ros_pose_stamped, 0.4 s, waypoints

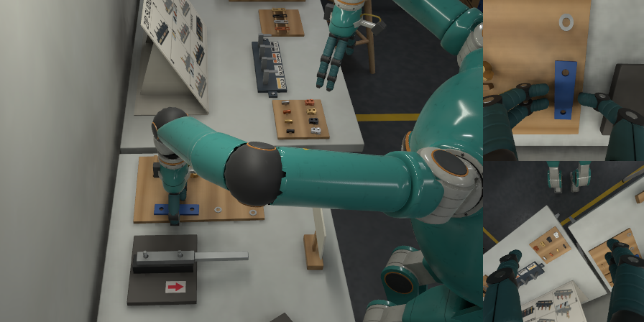R 368 -53 242, 0 0 -100, 0 100 0, 126, tips 0 -75 146, 12 74 147, -12 74 147. L 567 302 12, 0 0 -100, -47 88 0, 39, tips 0 28 129, 12 -27 130, -12 -27 131. Camera 79 996 971, 32 -65 -69, -88 -47 3
right_pose: {position: {x: 0.3682, y: -0.0534, z: 0.2416}, orientation: {x: 0.001, y: 1.000, z: 0.000, w: 0.000}}
right_gripper: {position: 0.1261}
right_thumb: {thumb_x: 0.0000, thumb_y: -0.0749, thumb_z: 0.1456}
right_index: {index_x: 0.0115, index_y: 0.0736, index_z: 0.1467}
right_middle: {middle_x: -0.0115, middle_y: 0.0736, middle_z: 0.1467}
left_pose: {position: {x: 0.5675, y: 0.3019, z: 0.0120}, orientation: {x: -0.244, y: 0.970, z: 0.002, w: 0.001}}
left_gripper: {position: 0.0385}
left_thumb: {thumb_x: 0.0000, thumb_y: 0.0283, thumb_z: 0.1294}
left_index: {index_x: 0.0115, index_y: -0.0272, index_z: 0.1304}
left_middle: {middle_x: -0.0115, middle_y: -0.0275, middle_z: 0.1306}

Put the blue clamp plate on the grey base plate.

right_pose: {position: {x: 0.3681, y: -0.0533, z: 0.2416}, orientation: {x: 0.001, y: 1.000, z: 0.000, w: 0.000}}
left_pose: {position: {x: 0.5669, y: 0.3023, z: 0.0055}, orientation: {x: -0.245, y: 0.970, z: 0.001, w: 0.001}}
left_gripper: {position: 0.0384}
left_thumb: {thumb_x: 0.0000, thumb_y: 0.0278, thumb_z: 0.1294}
left_middle: {middle_x: -0.0115, middle_y: -0.0280, middle_z: 0.1304}
